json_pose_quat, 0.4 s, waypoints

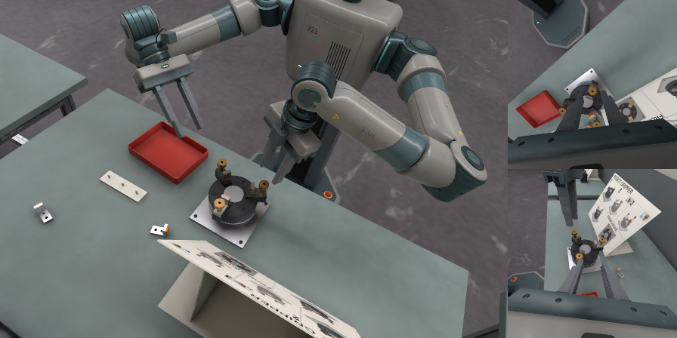R 613 -142 225, 23 70 -68, 95 -30 0, 44. L 582 79 199, 4 -12 -99, 43 90 -9, 44. Base. Camera 1063 237 805, -58 -25 -77, -52 84 12
{"right": {"position": [0.613, -0.142, 0.225], "rotation": [0.237, -0.738, -0.541, -0.326], "gripper": 0.044}, "left": {"position": [0.582, 0.079, 0.199], "rotation": [0.035, 0.220, 0.973, -0.056], "gripper": 0.044}, "base": [0.000, 0.000, 0.000]}

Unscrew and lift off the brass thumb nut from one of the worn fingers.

{"right": {"position": [0.613, -0.143, 0.225]}, "left": {"position": [0.584, 0.074, 0.168], "rotation": [0.001, 0.319, 0.948, 0.001]}}
